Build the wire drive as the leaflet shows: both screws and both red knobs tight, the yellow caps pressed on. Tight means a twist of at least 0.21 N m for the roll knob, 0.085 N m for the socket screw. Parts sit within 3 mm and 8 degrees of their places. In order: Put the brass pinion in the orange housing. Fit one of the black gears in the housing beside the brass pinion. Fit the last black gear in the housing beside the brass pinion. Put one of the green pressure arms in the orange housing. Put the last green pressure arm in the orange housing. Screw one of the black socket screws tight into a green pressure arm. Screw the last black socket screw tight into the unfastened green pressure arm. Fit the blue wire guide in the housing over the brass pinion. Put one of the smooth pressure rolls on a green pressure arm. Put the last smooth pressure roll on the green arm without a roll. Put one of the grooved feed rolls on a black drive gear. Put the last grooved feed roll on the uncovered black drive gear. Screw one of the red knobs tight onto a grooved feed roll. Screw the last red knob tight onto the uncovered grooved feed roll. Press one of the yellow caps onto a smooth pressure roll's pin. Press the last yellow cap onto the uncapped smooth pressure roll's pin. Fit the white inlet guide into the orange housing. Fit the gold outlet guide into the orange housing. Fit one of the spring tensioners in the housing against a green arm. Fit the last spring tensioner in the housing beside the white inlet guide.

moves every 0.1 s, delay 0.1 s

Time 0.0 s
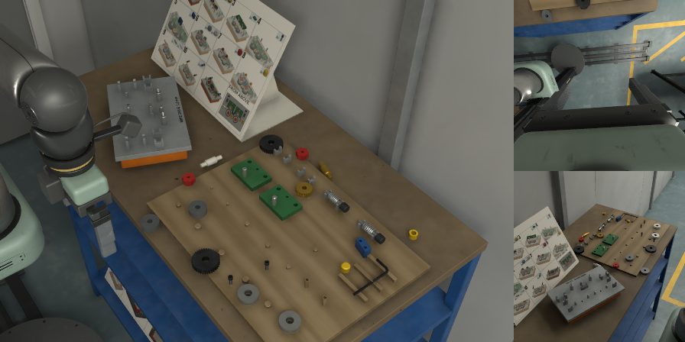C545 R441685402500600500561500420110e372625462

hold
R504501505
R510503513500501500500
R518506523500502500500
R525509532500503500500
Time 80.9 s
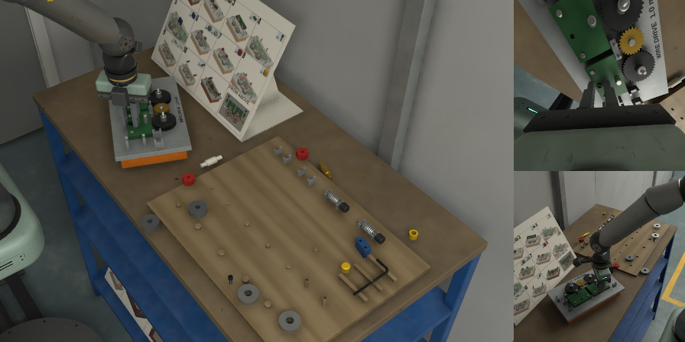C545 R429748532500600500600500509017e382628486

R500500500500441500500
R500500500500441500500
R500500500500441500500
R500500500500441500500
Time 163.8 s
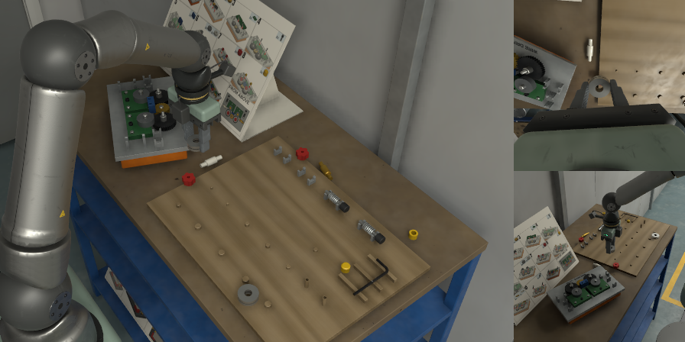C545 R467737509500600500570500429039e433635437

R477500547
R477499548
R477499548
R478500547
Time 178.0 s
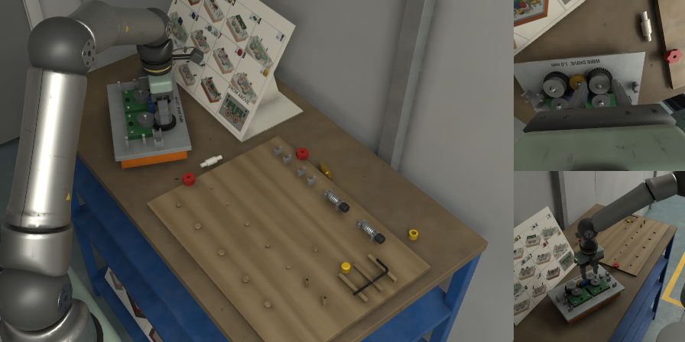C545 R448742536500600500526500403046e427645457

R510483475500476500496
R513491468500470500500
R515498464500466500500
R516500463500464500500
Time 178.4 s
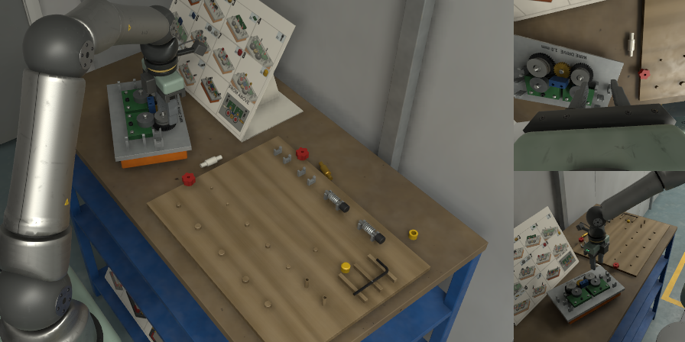C545 R453737525500600501559500419042e429640448

R516501463499464500500
R516503463499465500500
R515508464500466500500
R514514466500467500500
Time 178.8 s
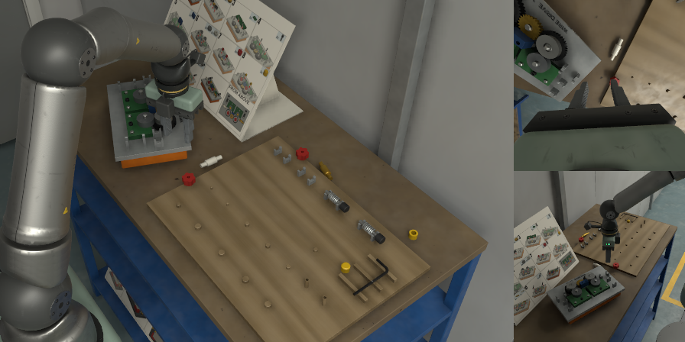C545 R461739507500600501594500467042e433633434

R511517473499474500500
R507517484499484500500
R504513492500491500500
hold
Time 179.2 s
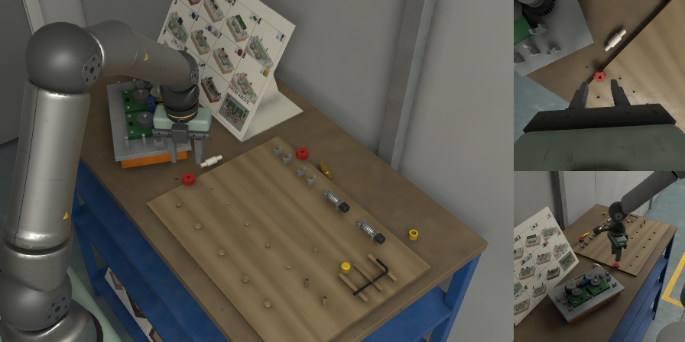C545 R464746499500600500600500494042e436633432

hold
hold
hold
R500510500
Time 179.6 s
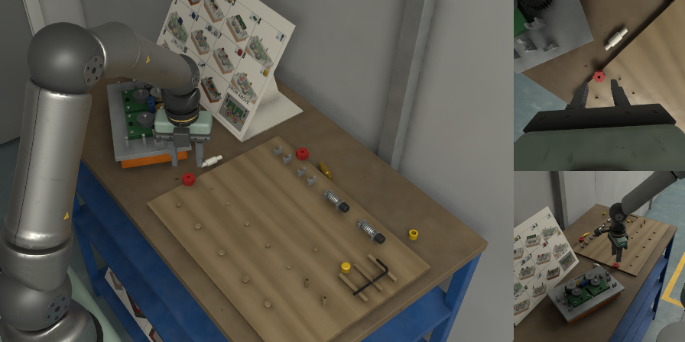C545 R464746499500600500600500495042e436633432

R499520500
R499522500
R500520499
R500518500
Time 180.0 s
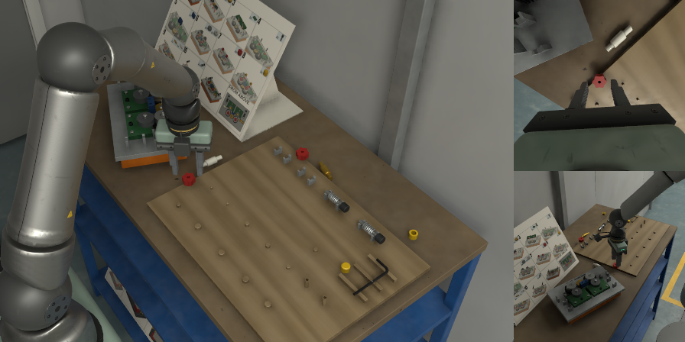C545 R464754498500600500600500495042e438635435

R500515501
R500509500
hold
hold
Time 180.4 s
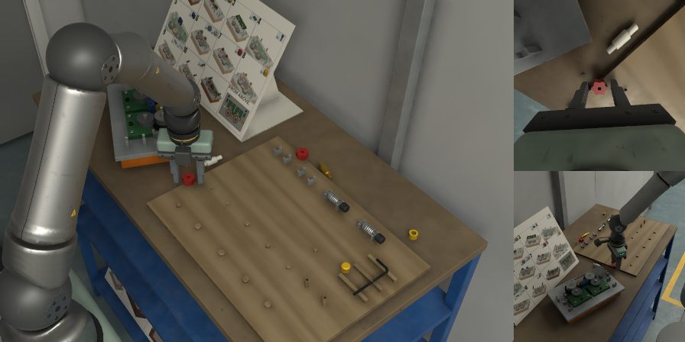C545 R464759499500600500600500495042e440637439

R500500499500500500474
hold
R500500500
hold
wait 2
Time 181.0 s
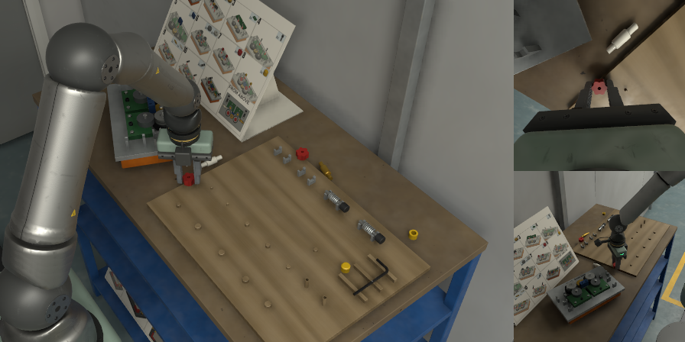C545 R464759498500600500600500495027e440637439

R500489500
R500477501500498500500
R497467508500490500500
R494465517500481500500
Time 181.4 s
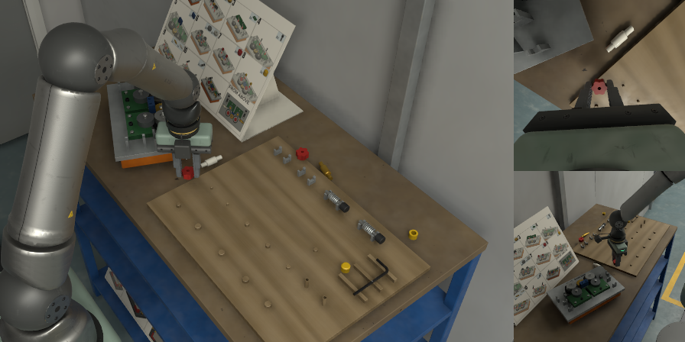C545 R464753499500600500600500498027e439635436

R492467524500472500500
R490472528500466500500
R489480531500463500500
R489487531500462500500
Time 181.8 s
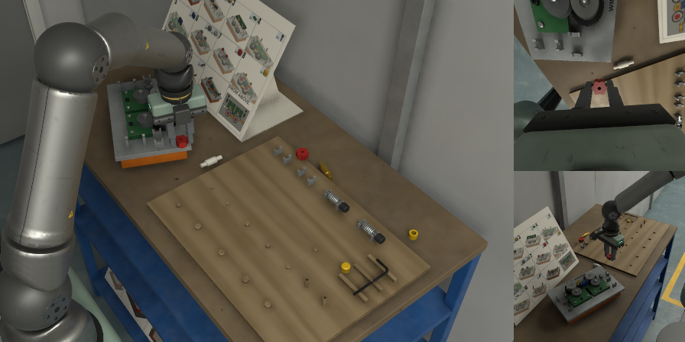C545 R459738511500600500588500548027e438635436

R489493532500462500500
R489497531500462500500
R489499531500462500500
R489500531500463500500
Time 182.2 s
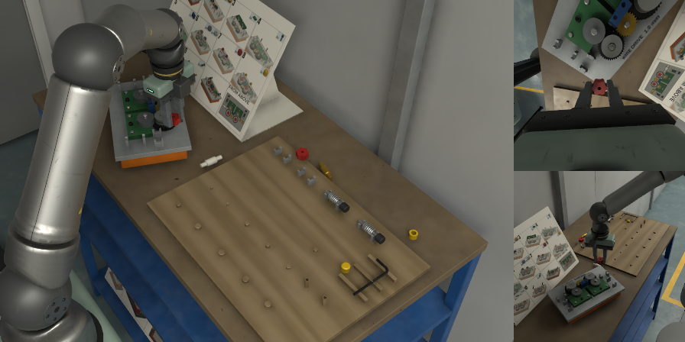C545 R454736525500600499546501589027e442641444

R489500532501462500500
R489500532501462500500
R489500531500462500500
R488500531500462500500
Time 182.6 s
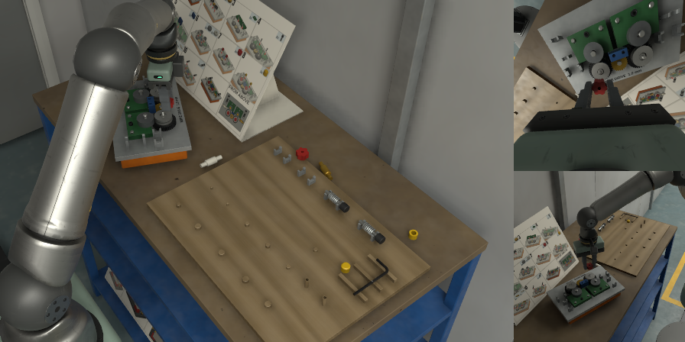C545 R449736539500600499490501599027e446649453

R489500531500462500500
R489500531500463500500
R489501530500464501500
R491502527500467501500
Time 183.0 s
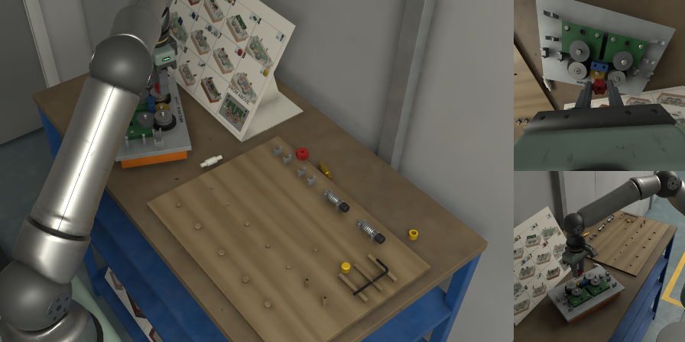C545 R444736552500600499438501578027e447660464

R493506520501476500500
R495509512501485500500
R498506505501493500500
R500503502500498500500
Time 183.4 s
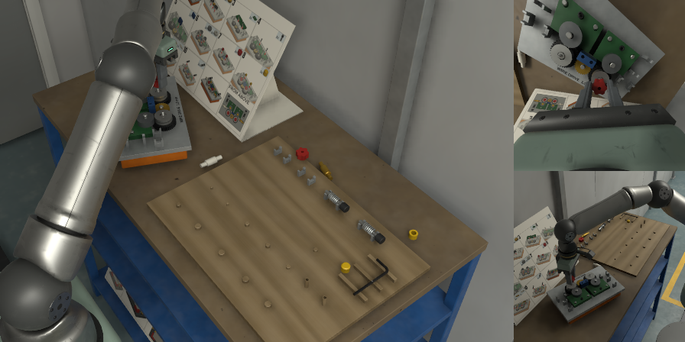C545 R442739559500600500420500560027e447666469

hold
hold
hold
R500501500
R500503500
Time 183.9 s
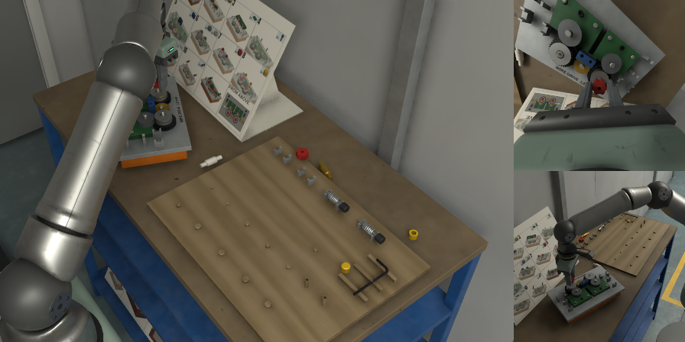C545 R442739559500600500420500560027e447667470

R500505500
R500505500
R500504500
R500504500
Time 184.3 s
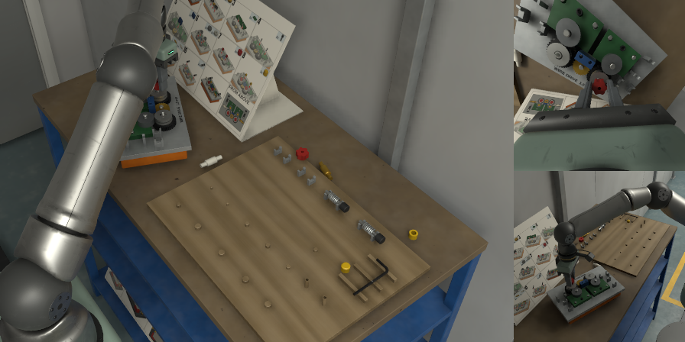C545 R442741559500600500420500560027e447667470

R500505500
R500506500
R500505500
hold
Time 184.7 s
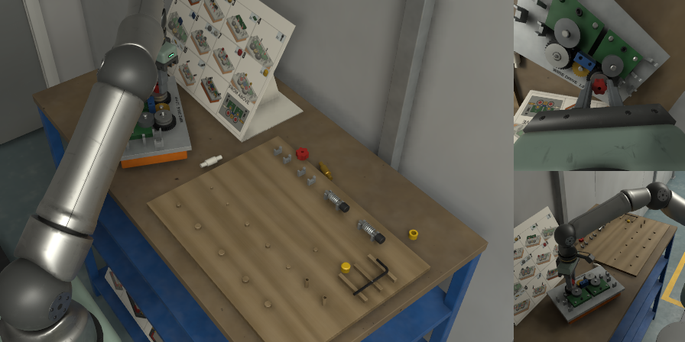C545 R442742558500600499420500560027e447667470

hold
R500501501500525500500
R500501501500550500500
R500501501500559499500
R500501501500559499500
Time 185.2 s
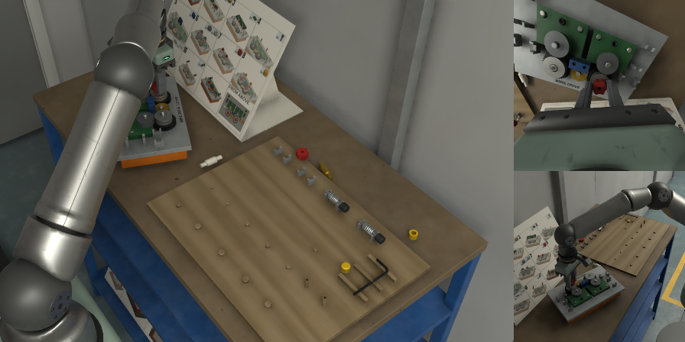C545 R442742558500600499447500585027e445666470

R500501501500560499500
R500501500500560499500
R500501500500560499500
R500501500500559499500
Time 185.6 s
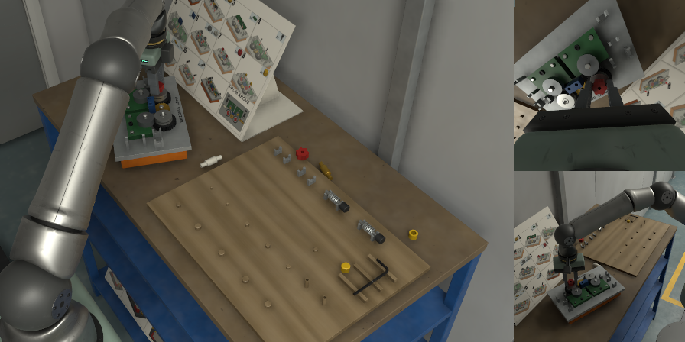C545 R442743559499600500544500590027e439663471

R500501500500559499500
R500501500500559499500
R500501500499559499500
R500501500499559499500
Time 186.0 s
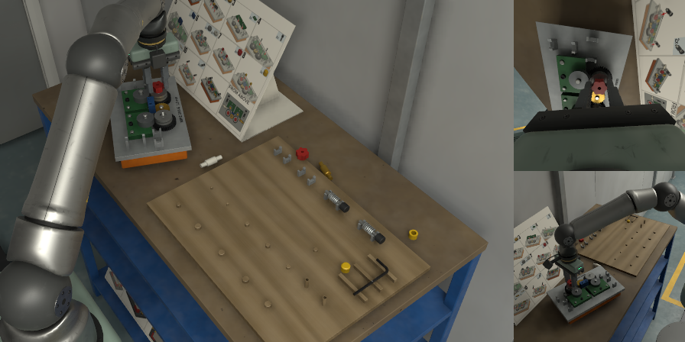C545 R442743559500600500598500522027e433662471

R500501500500559499500
R500501500500559499500
R500501500500559499500
R500500500500559499500
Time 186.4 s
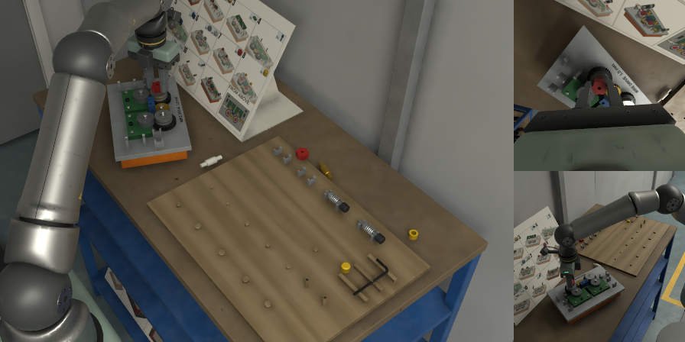C545 R442743559500600500578500437027e428662472

R500500500500559499500
R500500500500559499500
R500500500499559499500
R500500500499559500500
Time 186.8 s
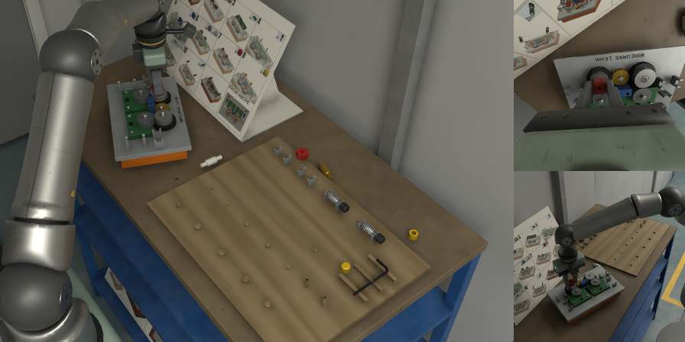C545 R442743559500600500510500401027e423662473

R500500500500559500500
R500500500500558499500
R500500501500559499500
R500500501500555500510
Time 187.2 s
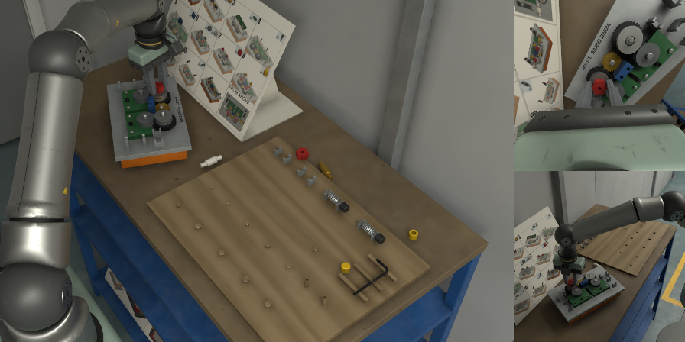C545 R442743558500600500429500429027e418663474

R500500501500534500508
R500500501500512500500
hold
R500500499500496499500
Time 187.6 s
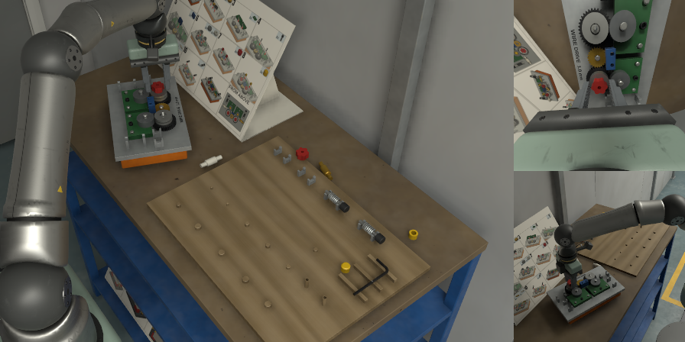C545 R442743559499600500403499476035e415664475

R500500499500475499500
R500500500500452500500
R501500500500443501500
R500500500500441501500
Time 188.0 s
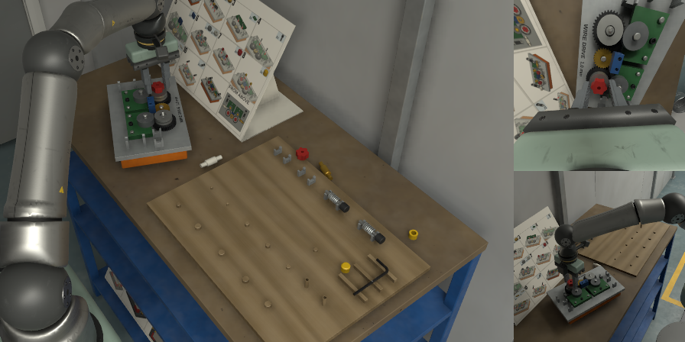C545 R442743559500600500419500442035e417663474

R500500500500441500500
R500500500500441500500
R500500500500441500500
R500500500500441500500
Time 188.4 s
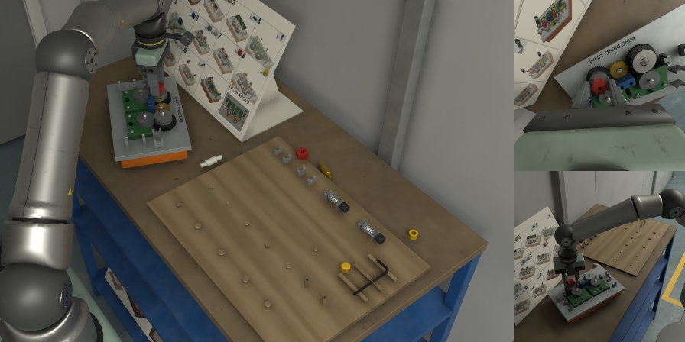C545 R442743559500600500506500400035e424662473

R500500500499441500500
R500500500499441500500
R500500500500441501500
R500500500500441501500
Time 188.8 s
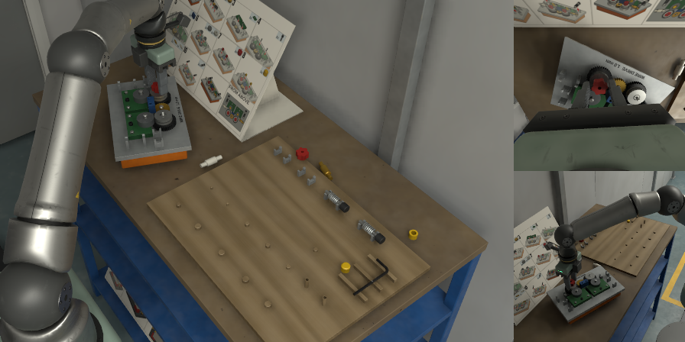C545 R442743559501600500575499434035e428662472

R500500500500441500500
R500501500500441500500
R500500500500442500500
R500500500500441500500
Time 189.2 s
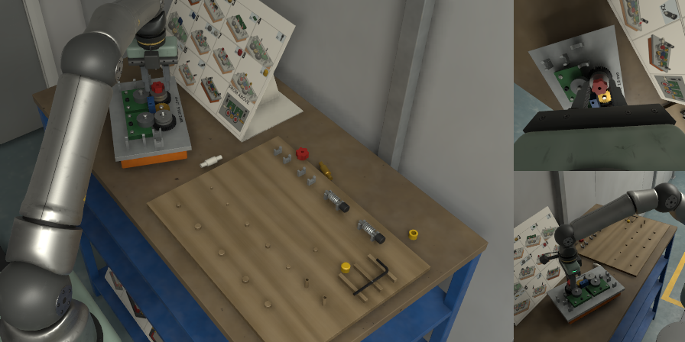C545 R442743559500600500596500528035e435663471

R500500500500441500500
R500500500500441500500
R500500500499441501500
R500500500499441500500
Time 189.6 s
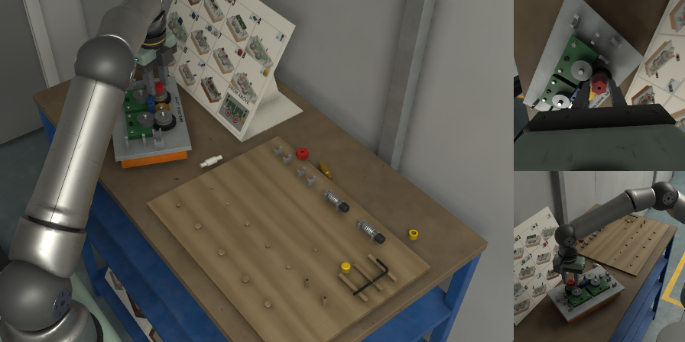C545 R442743559500600500538500593035e441664471

R500500500500441500500
R500500500500441501500
R501501500500441501500
R500501500500445500481
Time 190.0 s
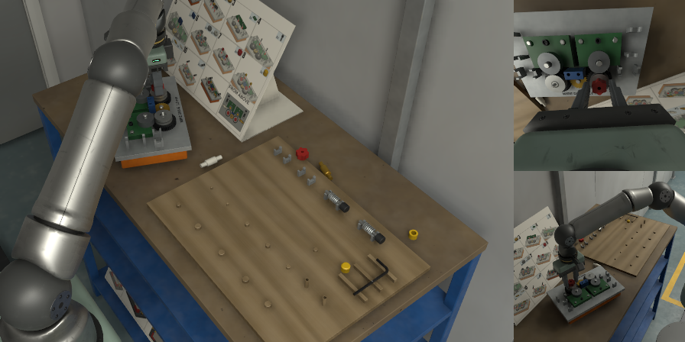C545 R442743559500600499451501587035e446667470

R499499500500466500500
R500500500500488500500
hold
R500500500500505500500
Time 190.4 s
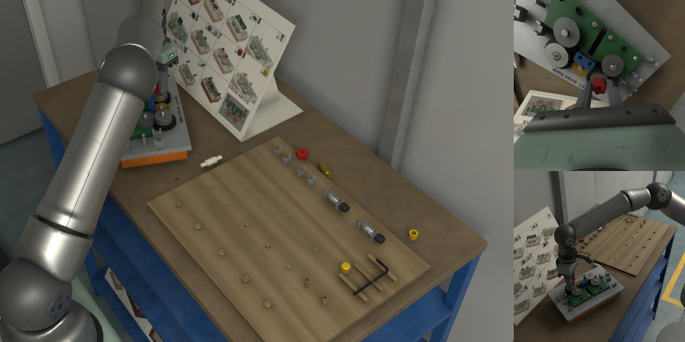C545 R442743559500600500419501559027e447668470

R500500500500526500500
R499500500500547500500
R499500500500557500500
R499500500500559500500
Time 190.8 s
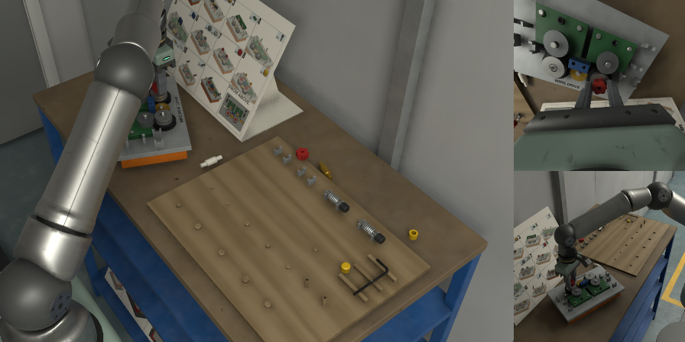C545 R442743559500600499447501585027e445666470

R499500500500559499500
R499500500500559499500
R499500500500559499500
R500499501500559499500
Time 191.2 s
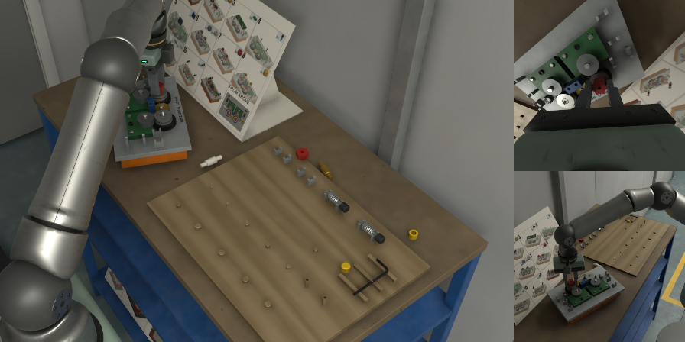C545 R442743558500600500544501590027e439664471

R500499501500559500500
R500499501500559499500
R500499501500559499500
R500499501500559499500
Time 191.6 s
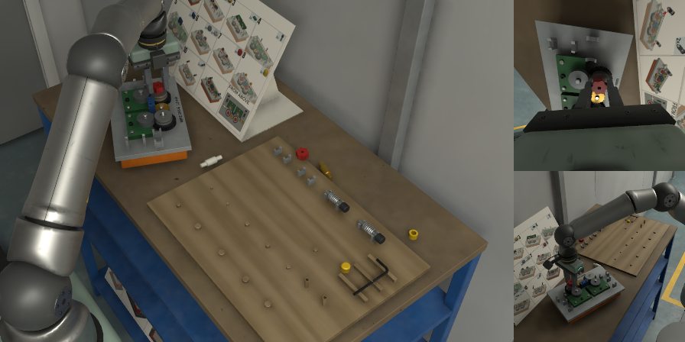C545 R442743558500600499597500522027e433663471

R500499501500559499500
R500499501500559499500
R500499501500559499500
R500499501500559499500
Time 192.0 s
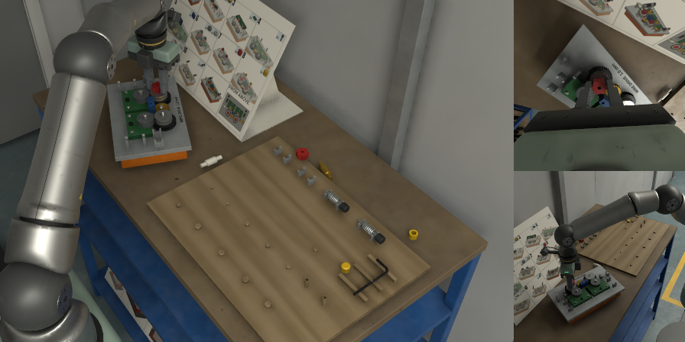C545 R442743558499600499578500437027e428662472

R500499501500559499500
R501499501500559499500
R501499501500559499500
R501499500499559499500
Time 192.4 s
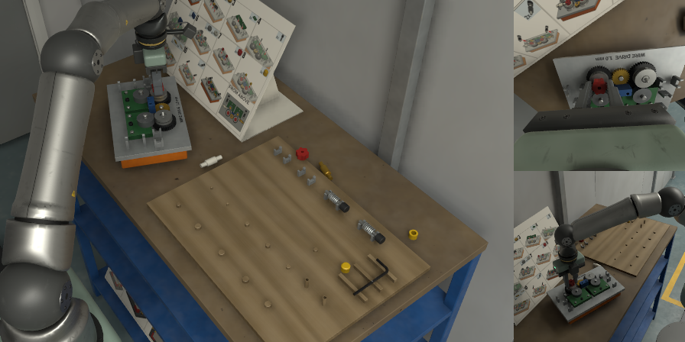C545 R442743559499600500500500400027e422662473

R500499500499559499500
R500499500499560499500
R500499500499559499500
R500499500499555499500
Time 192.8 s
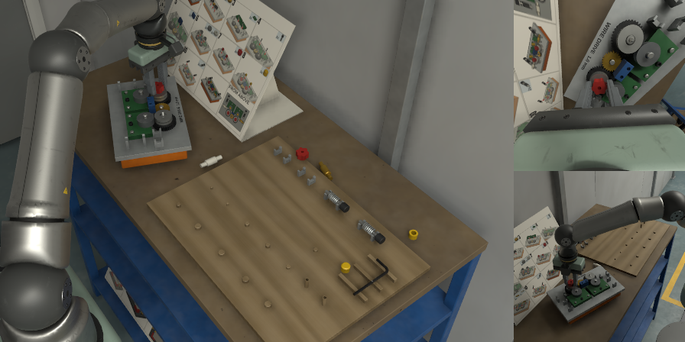C545 R442743559500600500421500438027e417663474

R500499500500534500500
R500499500500512500500
hold
hold
